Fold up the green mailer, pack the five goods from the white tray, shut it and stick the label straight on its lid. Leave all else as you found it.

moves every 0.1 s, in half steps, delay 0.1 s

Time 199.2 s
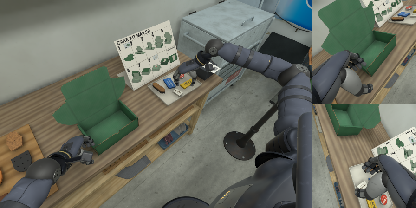C551 R545646403510599496402510519056t514511625i521583626m504582626r488583622l472585609e635601368 L445654313526596513528506404053t515487624i521419626m504418625r487418621l472416609e435586206

R586484526501524496500i500502500m500503500r500503500l500502500 L520488463501466488500t501503500i500497500m500497500r500497500l500497500e506520452
R569488523501520496500t500499500r500502500 L520490463501466488500e507518457
R546490516500514498500m500501500 L519490467500468490500t500503500i500498500
R521496508 L514494474500474492500t500502500m500499500
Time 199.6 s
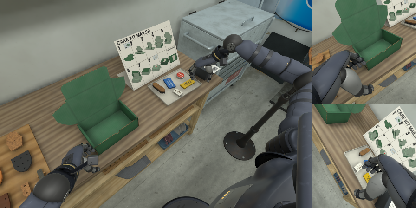C551 R564643409512599495408513537062t515509625i521585626m504586626r487586622l472588609e646601361 L450652305531593521552502415059t515490624i521416626m504415625r487415621l472413609e436590196

L510496484499484494500
R498500500498500498500 L504498493499494496500
hold
R500500500
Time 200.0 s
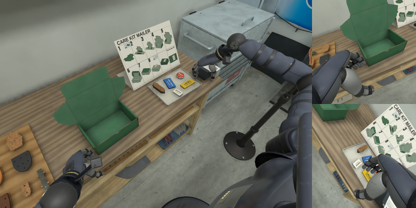C551 R567642410512599494409514540062t515508625i521585626m504586626r487586622l472588609e647601360 L453650301532591526563500422062t515492624i521415626m504415625r487414621l472412609e437591192

hold
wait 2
L502500498
L504498499
L502498498
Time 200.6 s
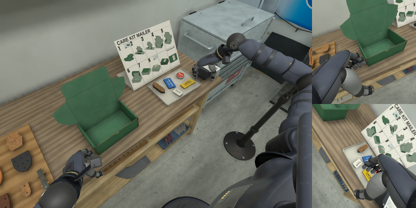C551 R567642410513599494409514540062t515508625i521585626m504586626r487586622l472588609e647601360 L453650301532591525563499422062t515492624i521415626m504415625r487414621l472412609e437591192

hold
hold
B501500500
B509500501
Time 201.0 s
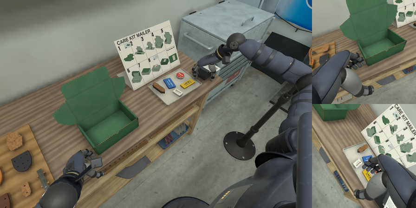C551 R567642410513599494409514540062t515508625i521585626m504586626r487586622l472588609e647601360 L453650301532591525563499422062t515492624i521415626m504415625r487414621l472412609e437591191

B524500504
R495504505500500500500 B539500507
B549501510
B552501511
